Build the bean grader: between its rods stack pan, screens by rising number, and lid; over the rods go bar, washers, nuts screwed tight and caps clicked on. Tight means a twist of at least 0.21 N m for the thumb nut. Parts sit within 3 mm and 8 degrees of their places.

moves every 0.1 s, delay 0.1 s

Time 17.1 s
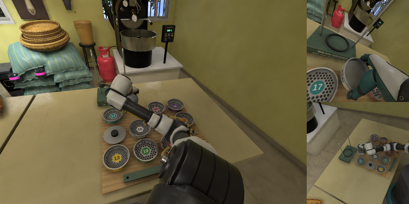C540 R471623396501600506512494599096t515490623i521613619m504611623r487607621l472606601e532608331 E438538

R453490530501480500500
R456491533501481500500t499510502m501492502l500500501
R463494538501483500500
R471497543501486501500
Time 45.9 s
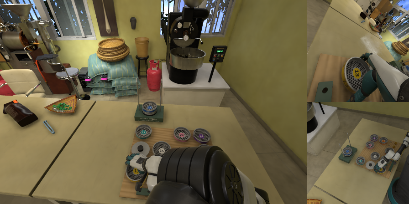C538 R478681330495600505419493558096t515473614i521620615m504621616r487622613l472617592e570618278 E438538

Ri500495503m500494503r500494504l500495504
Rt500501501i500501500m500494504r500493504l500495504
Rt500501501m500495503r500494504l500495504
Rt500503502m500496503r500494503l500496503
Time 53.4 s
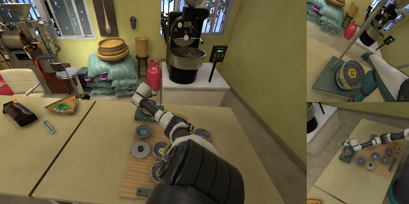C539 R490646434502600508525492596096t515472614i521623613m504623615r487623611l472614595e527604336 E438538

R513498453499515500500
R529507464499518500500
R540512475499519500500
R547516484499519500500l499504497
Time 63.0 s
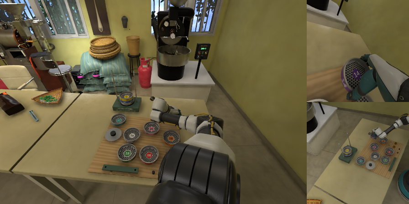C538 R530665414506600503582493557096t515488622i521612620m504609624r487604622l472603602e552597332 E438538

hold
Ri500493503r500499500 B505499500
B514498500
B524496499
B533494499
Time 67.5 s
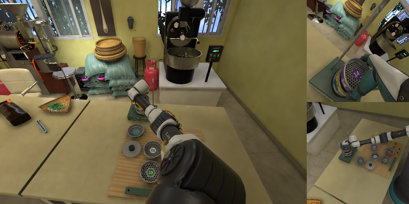C539 R478648442500600507495493600096t515489622i521613620m504609624r487604623l472603602e511601339 E438538

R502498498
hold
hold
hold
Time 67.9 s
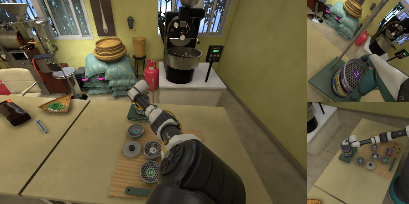C539 R478648442500600507495493600096t515488622i521613620m504609625r487604623l472603602e512601339 E438538

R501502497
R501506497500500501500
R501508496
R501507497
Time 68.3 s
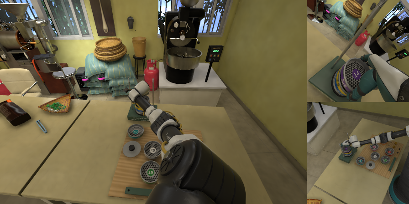C539 R478650442499600507495493600096t515488622i521613620m504609625r487604623l472603602e512602339 E438538

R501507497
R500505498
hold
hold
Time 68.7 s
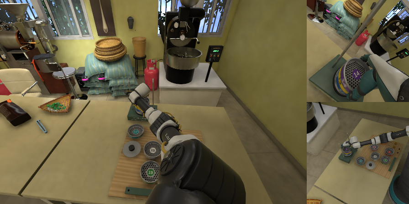C539 R478653442499600506495494600096t515488622i521613620m504609625r487604623l472603602e511602339 E438538

R501499498
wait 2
Rt499505501i500497501m500496500r500499500
Rt499500500i500500501m499500500r500499500
Rt500498499i500502499m500502499r500502499l500502499
R500497498t500495498i500503498m500504498r500504498l500505497
R500489498t500491496i500508493m500512491r500513493l500512492
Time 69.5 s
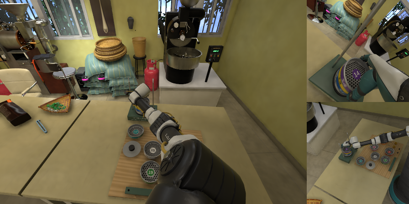C538 R479653442499600507495493600096t515487621i521616619m504611624r487605622l472604602e511602339 E438538

R500479496t500485492i500511490r500516490l500512491
R499470486500502500500t501488494i500506495m500509493l500509493
R498468472500504500500t500493496i500500499r501507495l500505495
R498476456500507500500t500498497i500497502m500501499
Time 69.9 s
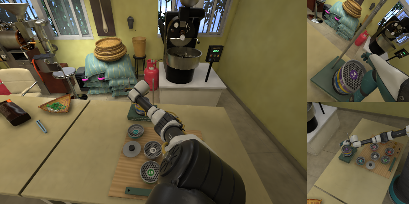C539 R478646439499600507497493600096t515472615i521625611m504623615r487621612l472616593e515602338 E438538

R499486446500509500500t500499499i500498502r500502499
R501496441500510500500t500500499m500499500
R504500442499511500500
R509506444499512500500
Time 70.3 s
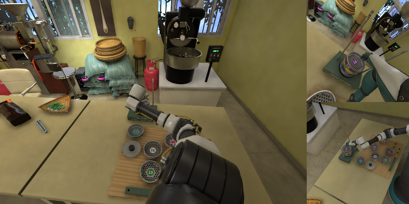C538 R478641421500600508507492599096t515471613i521623613m504623614r487623611l472617593e533605335 E438538

R513510445499514500500
R517516448499514500500
R519521450498514500500
R521524451498514499500
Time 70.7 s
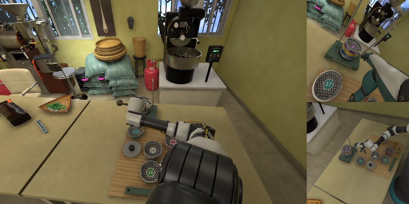C538 R484646398502600508527492596096t515471613i521622614m504623614r487623611l472617593e546606329 E438538

R520524451499514499500
R519523451499514500500
R517523451499513500500
R516523451499512499500
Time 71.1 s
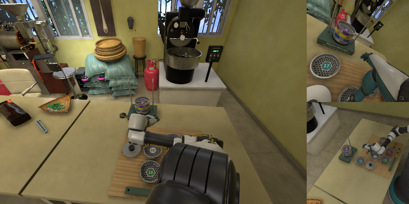C538 R492656379503600507545493589096t515471613i521622614m504623615r487623611l472617592e552612319 E438538

R514521454499510499500
R510516464500508499500
R507512474500506500500
R503506486
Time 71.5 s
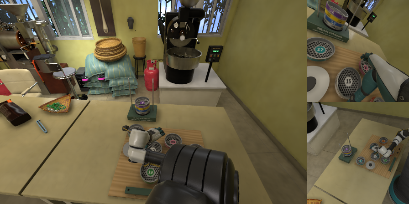C538 R497664363504600506556493582096t515471613i521622614m504623615r487623611l472617592e553622303 E438538

hold
hold
hold
hold
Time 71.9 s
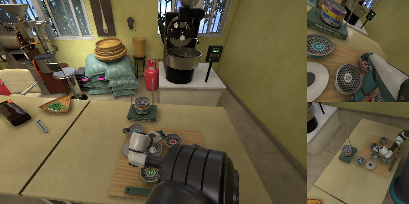C538 R498665360504600506557493582096t515471613i521622614m504623614r487623611l472617592e553624299 E438538

hold
hold
R497500500
R496500500
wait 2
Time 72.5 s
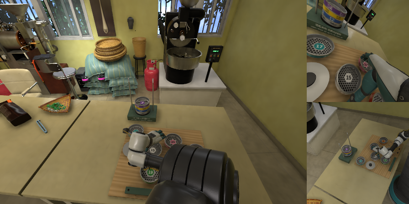C538 R498665360504600505557493582096t515471613i521622614m504623615r487623611l472618592e552624299 E438538

hold
R499506499
R499514499
R499520498
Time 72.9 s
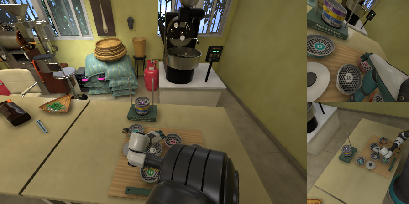C538 R497665360504600506557493582096t515471613i521622614m504623614r487623611l472618592e552625298 E438538

R499521499500500499500
R499520499
R499519499
R499517499
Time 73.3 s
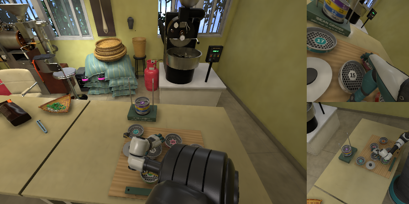C538 R498674360505600505557493582096t515471613i521622614m504623614r487623611l472618592e549628294 E438538

R498514499
R498508499
hold
hold
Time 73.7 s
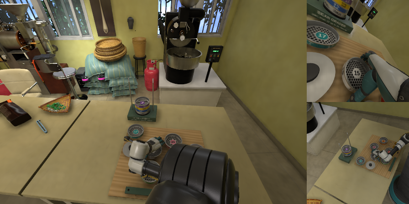C538 R497680360505600505557493582096t515471613i521622614m504623615r487623611l472618592e547629291 E438538

hold
hold
hold
R500499500
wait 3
Rt500503502i500494504m500495504r500494504l500495505
hold
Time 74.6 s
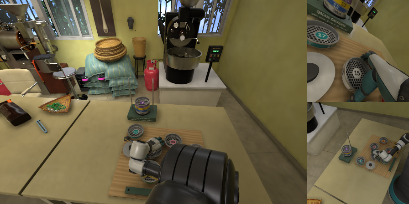C538 R498681360505600505557493582096t515471613i521622614m504623615r487623611l472618592e547629291 E438538

Rt500503502i500494504l500495505
Rt500503502i500495504m500495504r500495503l500495504
Ri500501500m500495504r500495503l500490507
Rt500503502i500501499m500495503r500496503l500496503
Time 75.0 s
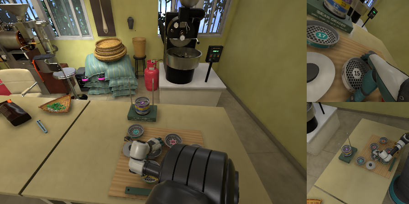C538 R498681360505600505557493582096t515474615i521617617m504618618r487618615l472612597e547629291 E438538

Rt500504502m500494503r500496503l500493504
Rt500504503m500494503r500496503l500496502
Rt500504503m500495503r500495503l500497502
Rt500504502m500500499r500494502l500501500
